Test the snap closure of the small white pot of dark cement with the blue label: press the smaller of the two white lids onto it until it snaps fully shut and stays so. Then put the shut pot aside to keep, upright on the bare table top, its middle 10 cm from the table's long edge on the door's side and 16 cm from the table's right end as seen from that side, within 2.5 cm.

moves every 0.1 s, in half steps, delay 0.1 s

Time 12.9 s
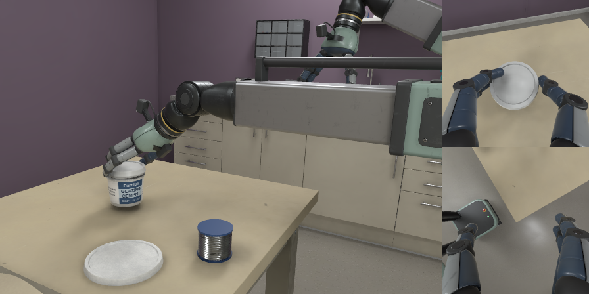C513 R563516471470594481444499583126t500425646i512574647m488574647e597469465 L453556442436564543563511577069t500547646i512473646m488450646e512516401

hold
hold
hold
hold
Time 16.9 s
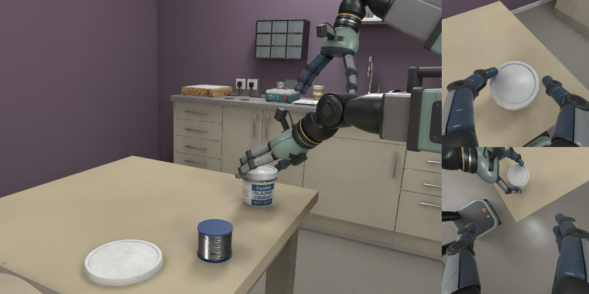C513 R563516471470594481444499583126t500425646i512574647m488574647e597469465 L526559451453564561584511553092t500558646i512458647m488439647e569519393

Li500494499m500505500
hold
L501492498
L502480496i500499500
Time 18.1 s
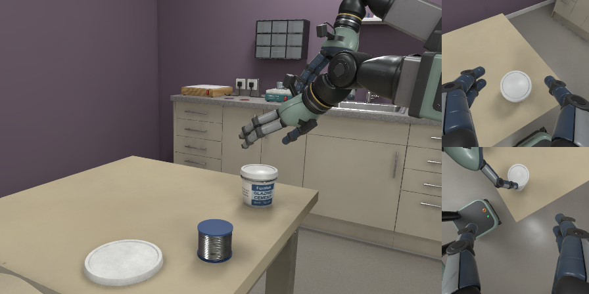C513 R563516471470594481444499583126t500425646i512574647m488574647e597469465 L529540447453564561584511553100t500559646i512442647m488441647e572504389

L507452490
hold
hold
hold
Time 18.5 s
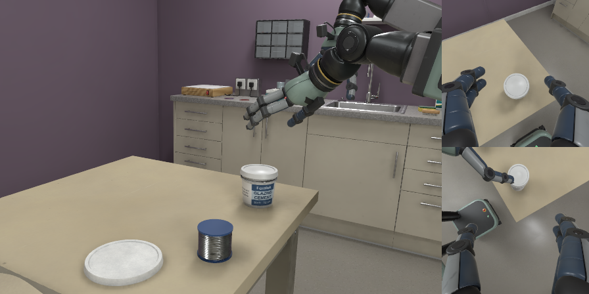C513 R563516471470594481444499583126t500425646i512574647m488574647e597469465 L530531445453564561584511553100t500559646i512442647m488441647e573497388

hold
hold
hold
hold
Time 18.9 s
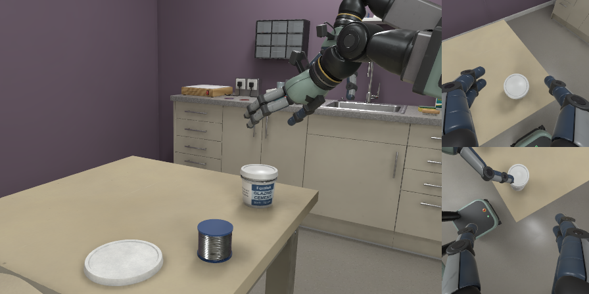C513 R563516471470594481444499583126t500425646i512574647m488574647e597469465 L530530445453564561584511553100t500559646i512442647m488441647e573496388

hold
hold
hold
hold
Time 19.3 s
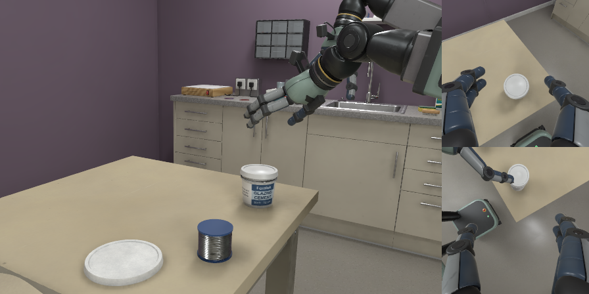C513 R563516471470594481444499583126t500425646i512574647m488574647e597469465 L530530445453564561584511553100t500559646i512442647m488441647e573496388

done
